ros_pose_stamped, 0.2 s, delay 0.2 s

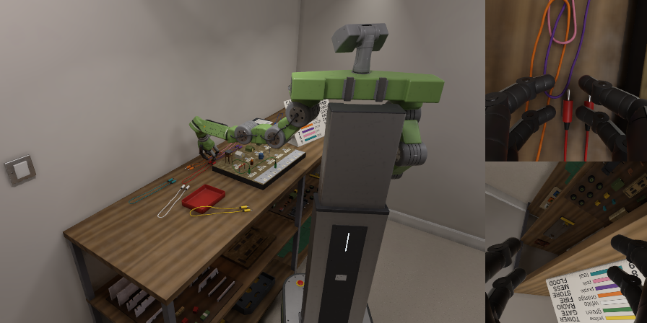R 497 -119 123, 56 10 -82, -17 99 0, 90, tips 18 -53 147, 18 53 147, -18 53 146, -18 -53 147. L 446 668 34, 35 -17 -92, -41 -91 1, 23, tips 18 20 146, 18 -19 146, -18 -19 146, -18 19 147. Base. Camera -1278 328 921, 88 8 -47, 9 -100 0
right_pose: {position: {x: 0.4973, y: -0.1195, z: 0.1230}, orientation: {x: -0.082, y: 0.951, z: 0.026, w: 0.298}}
right_gripper: {position: 0.0900}
right_thumb: {thumb_x: 0.0184, thumb_y: -0.0528, thumb_z: 0.1468}
right_index: {index_x: 0.0184, index_y: 0.0531, index_z: 0.1467}
right_middle: {middle_x: -0.0184, middle_y: 0.0530, middle_z: 0.1464}
right_ring: {ring_x: -0.0184, ring_y: -0.0531, ring_z: 0.1468}
left_pose: {position: {x: 0.4461, y: 0.6683, z: 0.0341}, orientation: {x: 0.958, y: -0.205, z: 0.194, w: 0.047}}
left_gripper: {position: 0.0226}
left_thumb: {thumb_x: 0.0184, thumb_y: 0.0195, thumb_z: 0.1464}
left_index: {index_x: 0.0184, index_y: -0.0191, index_z: 0.1462}
left_middle: {middle_x: -0.0184, middle_y: -0.0186, middle_z: 0.1463}
left_ring: {ring_x: -0.0184, ring_y: 0.0185, ring_z: 0.1466}
base: {forward: 0.0000, left: 0.0000, turn_left: 0.000}

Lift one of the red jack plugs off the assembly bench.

right_pose: {position: {x: 0.4962, y: -0.1199, z: 0.1234}, orientation: {x: -0.081, y: 0.951, z: 0.026, w: 0.299}}
right_thumb: {thumb_x: 0.0183, thumb_y: -0.0534, thumb_z: 0.1465}
right_index: {index_x: 0.0184, index_y: 0.0530, index_z: 0.1470}
right_middle: {middle_x: -0.0184, middle_y: 0.0533, middle_z: 0.1464}
right_ring: {ring_x: -0.0184, ring_y: -0.0533, ring_z: 0.1468}
left_pose: {position: {x: 0.4480, y: 0.6676, z: 0.0153}, orientation: {x: 0.958, y: -0.208, z: 0.192, w: 0.044}}
left_gripper: {position: 0.0232}
left_thumb: {thumb_x: 0.0184, thumb_y: 0.0193, thumb_z: 0.1463}
left_index: {index_x: 0.0184, index_y: -0.0194, index_z: 0.1463}
left_middle: {middle_x: -0.0184, middle_y: -0.0189, middle_z: 0.1464}
left_ring: {ring_x: -0.0184, ring_y: 0.0187, ring_z: 0.1465}
base: {forward: 0.0000, left: 0.0001, turn_left: -0.001}
